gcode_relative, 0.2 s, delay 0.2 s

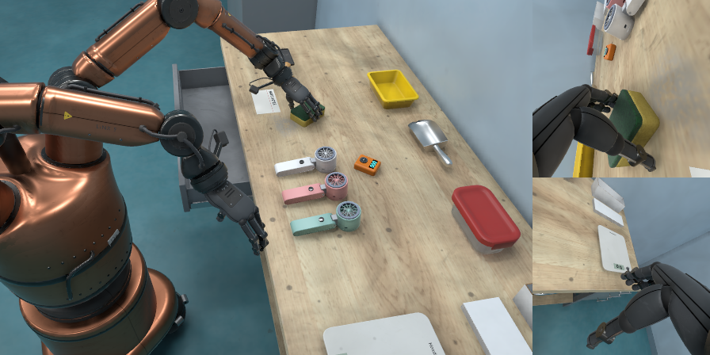R 595 93 350, 0 0 -100, 100 0 0, 81, tips 13 -10 103, 18 89 104, 3 89 105, -11 90 102. L 394 666 176, 20 30 -93, -97 21 -14, 81, tips 13 10 103, 18 -89 104, 3 -89 105, -11 -90 102. Camera 905 -287 989, -39 58 -72, 82 57 1

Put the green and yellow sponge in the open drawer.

T2 M100 (thumb) 0.0 -2.5 0.5
T2 M100 (index) 0.0 2.3 0.4
T2 M100 (middle) 0.0 3.0 0.0
T2 M100 (ring) 0.0 3.0 0.0
